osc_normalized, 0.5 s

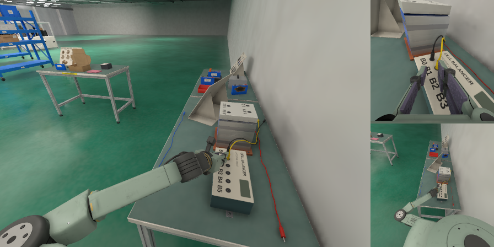R 745 73 114, 84 -28 -47, -27 -96 9, 26. Base. Head 21 32. Camera 240 32 570, 79 31 -52, 36 -93 0

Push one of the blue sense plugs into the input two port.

[-0.162, 0.374, 0.047, -0.006, 0.514, 0.184, 0.57, 0.000, 0.000, 0.000, 0.000, 0.000]
